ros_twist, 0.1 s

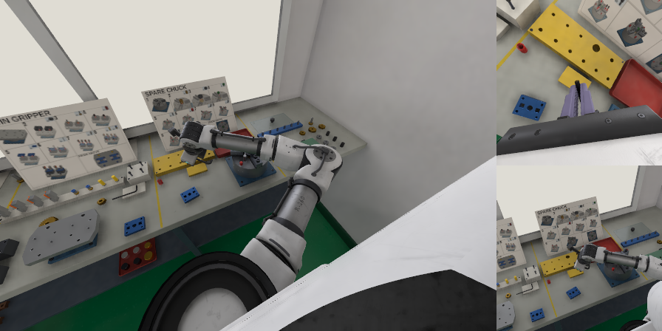R 781 -39 967, 51 9 -86, 67 -67 33, 7. Base. Head -26 49. Camera 241 -34 1469, 60 -29 -75, -44 -90 0

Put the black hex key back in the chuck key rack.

twist: {linear: {x: 0.007, y: 0.060, z: -0.047}, angular: {x: -0.37, y: 0.03, z: 0.48}}
gripper: {position: 0.000}
cmd_vel: {linear: {x: 0.000, y: 0.000}, angular: {z: 0.00}}
head: {pan: 0.00, tilt: 0.00}
